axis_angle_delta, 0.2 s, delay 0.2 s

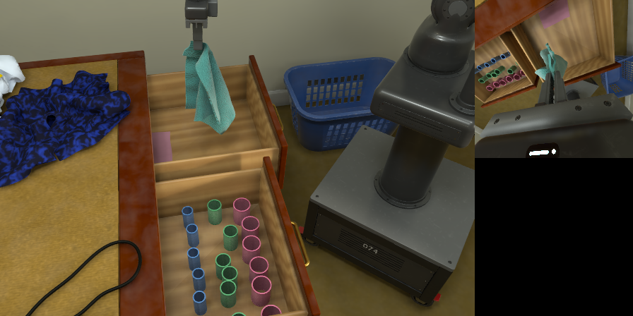R 506 467 399, 5 1 -100, 59 -81 2, 5. Camera -87 1171 977, 39 -57 -73, -83 -56 0

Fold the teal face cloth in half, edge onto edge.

position: -6.5 7.9 1.8; rotation: 0.86 0.27 0.44 3.2; gripper: 0.0
